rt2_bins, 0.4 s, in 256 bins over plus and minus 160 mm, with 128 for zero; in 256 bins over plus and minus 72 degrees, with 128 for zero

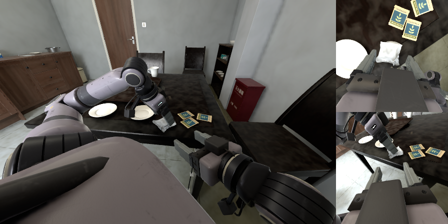R 301 214 831, 14 94 -31, 99 -14 0, 63. L 331 379 813, 44 3 -90, 1 -100 -3, 85. Camera 113 70 1080, 52 66 -55, 79 -62 0

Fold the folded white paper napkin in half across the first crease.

0 128 128 128 128 128 128 85 127 126 128 125 122 141 23
